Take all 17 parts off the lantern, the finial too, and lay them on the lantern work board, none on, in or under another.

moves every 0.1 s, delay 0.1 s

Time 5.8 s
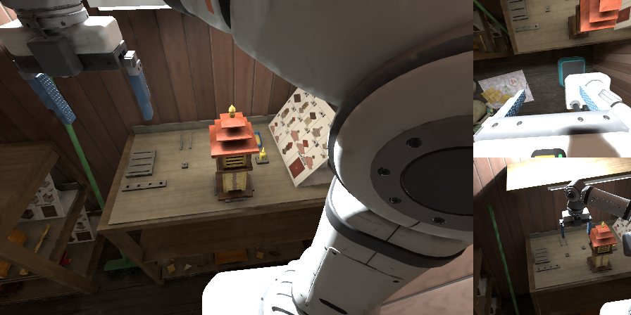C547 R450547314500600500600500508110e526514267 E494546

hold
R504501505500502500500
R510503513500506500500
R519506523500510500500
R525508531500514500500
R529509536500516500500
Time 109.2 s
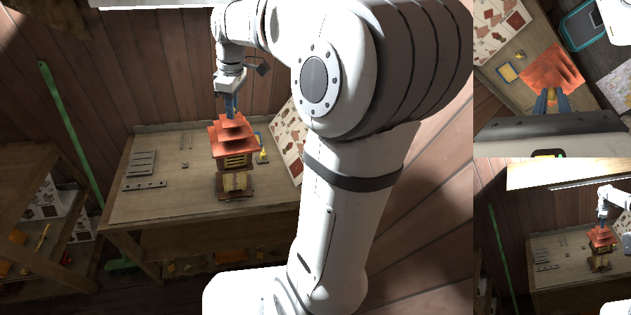C547 R497588375500600500465500406018e525517287 E494546

R500498500500493500500
R500499500500493500500
R501499500500493500500
R501499499500493500500
R500498499500489500500
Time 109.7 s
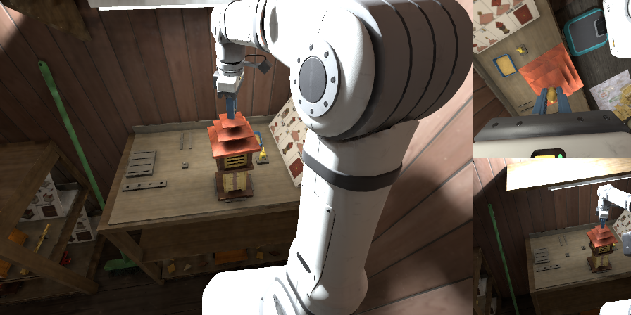C547 R497588375500600499479500402018e525517287 E494546

R500498500500484500500
R500498500500481500500
R500498500500482500500
R500498500500486500500
R500498499500490500500
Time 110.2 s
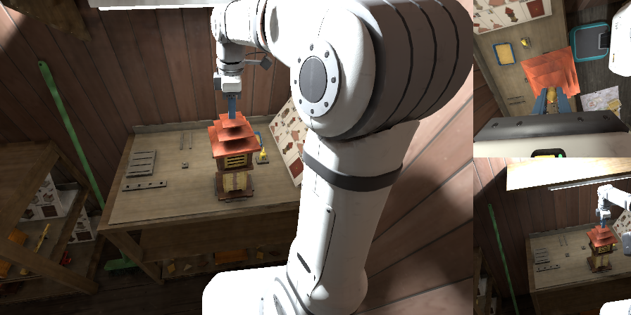C547 R497588375500600500505500400018e525517287 E494546

R500498499500492500500
R500498499500493500500
R500499500500494500500
R500499500500493500500
R500498500500488500500
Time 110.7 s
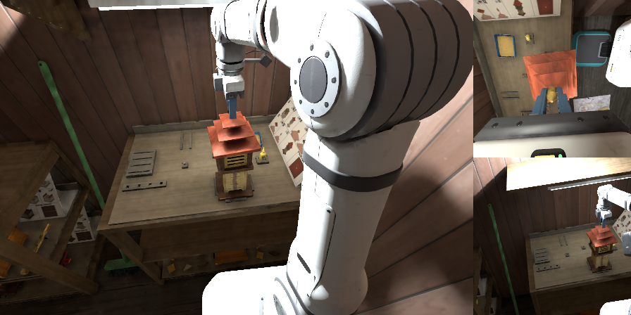C547 R497588375500600500519500402018e525517287 E494546

R500498500500484500500
R500498499500481500500
R500498499500481500500
R500498499500485500500
R500498500500490501500
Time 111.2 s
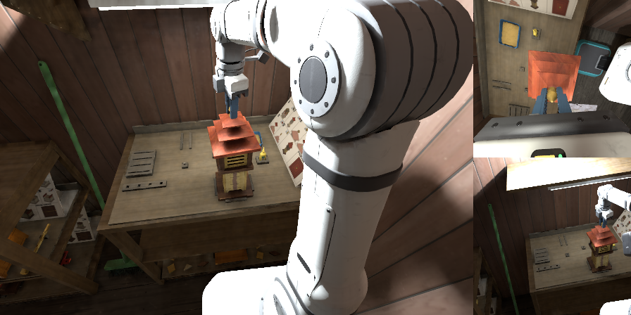C547 R497588375501600500544499410018e525517287 E494546

R500499500500493500500
R501499500500494500500
R500499499500494500500
R500498499500493500500
R500498499500488500500
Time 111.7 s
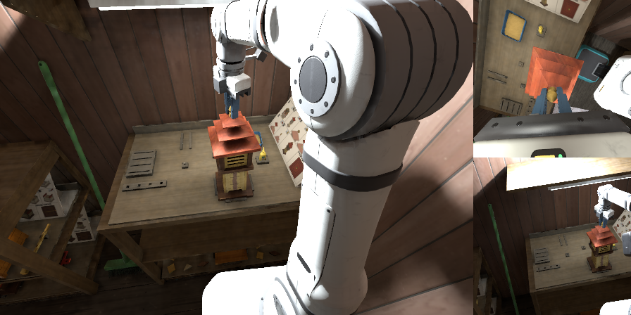C547 R497588375500600500555500417018e525517287 E494546

R500498500500484500500
R501498500500481500500
R501498500500481500500
R500498499500485500500
R500498499500490500500
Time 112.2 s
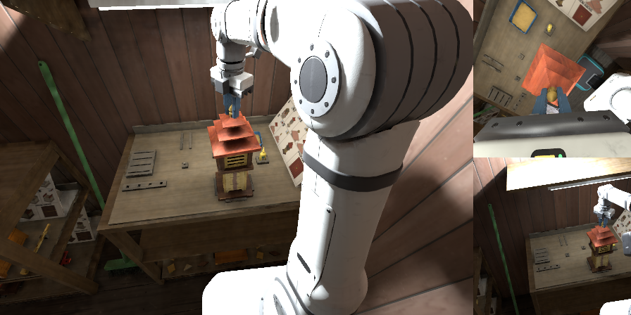C547 R497588375500600500575500434018e525517287 E494546

R500498499500493500500
R500498500500494500500
R500499500500494500500
R500499500500493500500
R500499499500488500500
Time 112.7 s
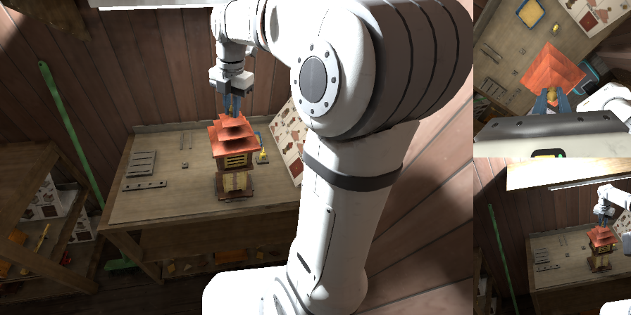C547 R497588375500600500584499445018e525517287 E494546

R501498499500484500500
R501498499500481500500
R500499500500481500500
R500499500500485500500
R500499500500490500500
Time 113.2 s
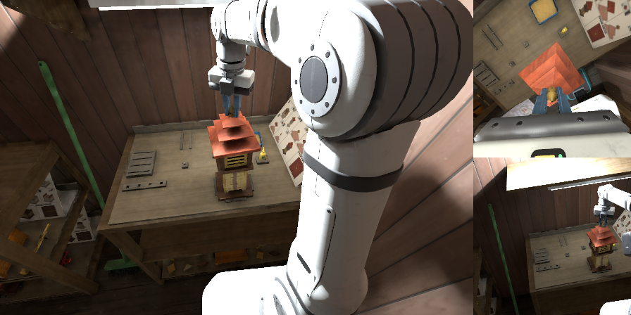C547 R497588375501600500595499469018e525517287 E494546

R500498500500493500500
R500498499500494500500
R500498499500494500500
R500499499500493500500
R500499500500489500500
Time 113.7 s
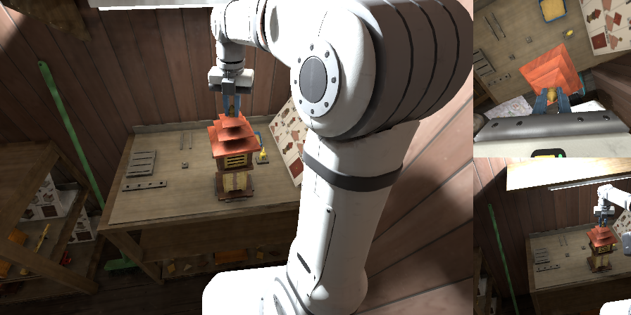C547 R497588375501600500598499482018e525517287 E494546

R500499500500484500500
R500498500500481500500
R500498500500481500500
R500498500500485500500
R500499500500490500500
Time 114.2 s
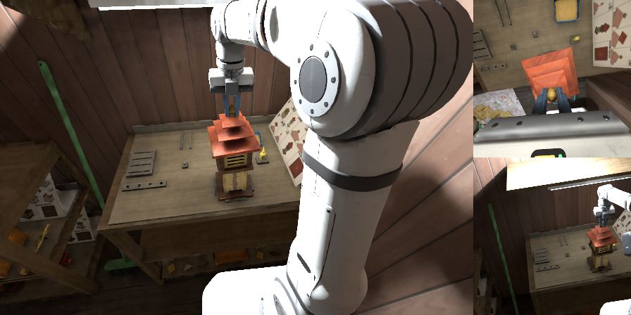C547 R497588375501600500600499508018e525517287 E494546

R500499499500493500500
R500499499500493501500
R500498499500493501500
R500498500500494500500
R500498500
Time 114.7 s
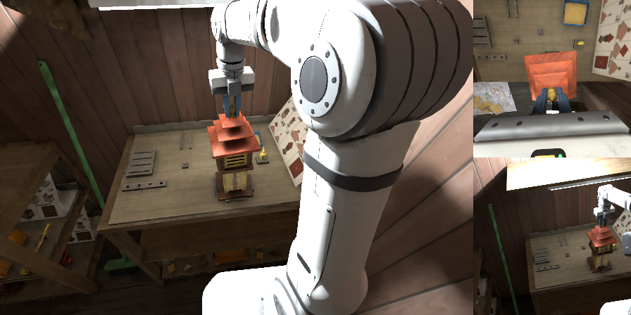C547 R497588375500600500597500523018e525517287 E494546

hold
hold
R500498500500492500500
R500498500500485500500
R500498500500481500500
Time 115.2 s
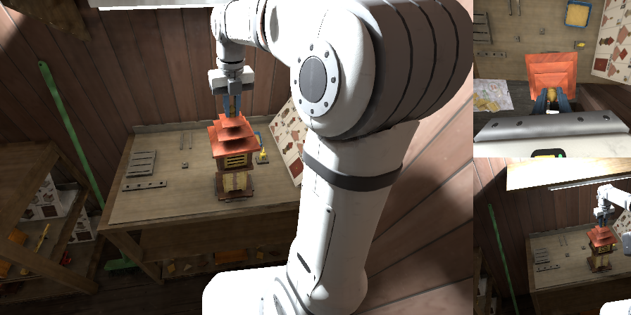C547 R497588375500600500596500529018e525517287 E494546

R500499499500481500500
R500499499500485500500
R500498499500490500500
R500498500500493500500
R500498500500493500500
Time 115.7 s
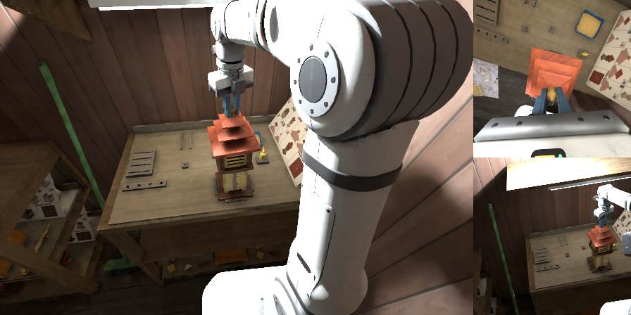C547 R497588375501600500585500553018e525517287 E494546

R500498500500493500500
R500498500500493500500
R501499499500489500500
R501499499500484500500
R500499499500481500500
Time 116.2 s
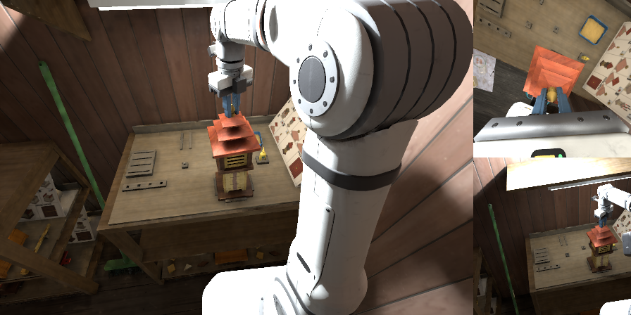C547 R497588375501600500577500564018e525517287 E494546

R500498500500481500500
R500498500500485500500
R500498499500490501500
R500499499500493501500
R500499499500493500500
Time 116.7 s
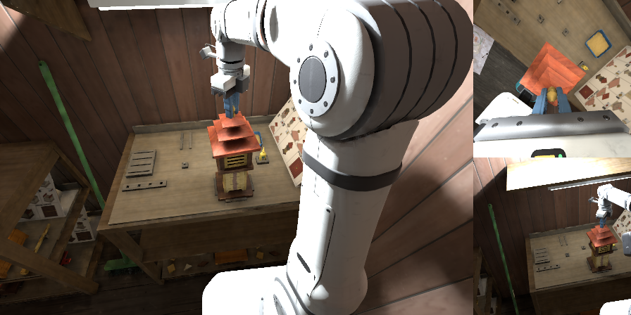C547 R497588375500600500557500582018e525517287 E494546

R500498500500493500500
R500498500500492500500
R500498500500489500500
R500499500500485500500
R500499500500486500500
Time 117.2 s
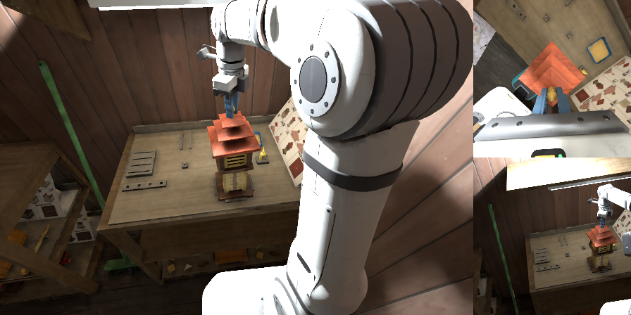C547 R497588375500600500545500589018e525517287 E494546

R500499499500490500500
R500498499500493500500
R500498499500493500500
R500498500500493500500
R500498500500493500500
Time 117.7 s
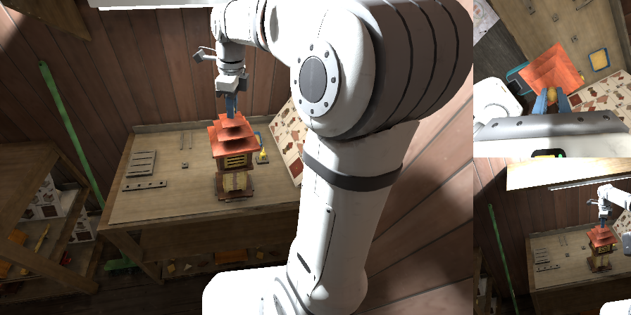C547 R497588375500600500529500596018e525517287 E494546

R500498500500489500500
R500498499500484500500
R500498499500481500500
R501498499500481500500
R501499500500485500500
